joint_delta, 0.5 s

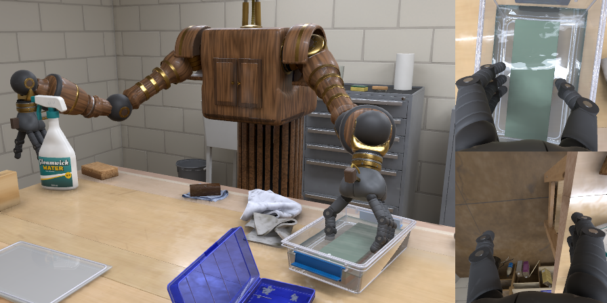R joints 51 23 62 16 -115 -102, 661 -453 60, 0 0 -100, 0 100 0, 126, tips 0 -75 145, 23 74 147, 0 74 147, -23 74 147. L joints 45 36 57 34 -79 62, 718 582 34, 47 3 -88, -13 -99 -10, 83, tips 0 51 145, 23 -50 147, 0 -50 147, -23 -49 147. Torso joints 747. Camera 1570 800 436, -83 -49 -25, -51 86 -1

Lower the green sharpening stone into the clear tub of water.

R500500500500500500500 L549518550498406520505t500504500i500497500m500496500r500496500
